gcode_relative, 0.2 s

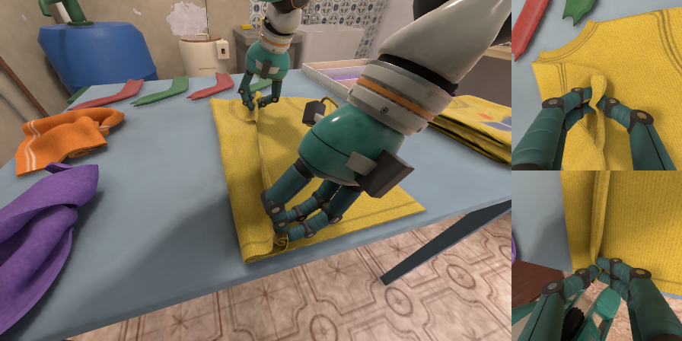R 313 15 26, -21 37 -90, 46 -78 -43, 0, tips 0 -5 143, 12 7 145, -12 7 145. L 637 134 30, 27 30 -92, 12 -95 -28, 0, tips 0 7 143, 12 -7 146, -12 -7 146. Base. Head 14 43. Camera 188 20 227, 71 18 -68, 25 -97 0

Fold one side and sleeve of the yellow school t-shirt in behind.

T1 G91 G1 X0.8 Y1.2 Z2.9
T2 G91 G1 X-1.9 Y1.5 Z6.9 A-0.6 B0.4 C1.0 S0.4
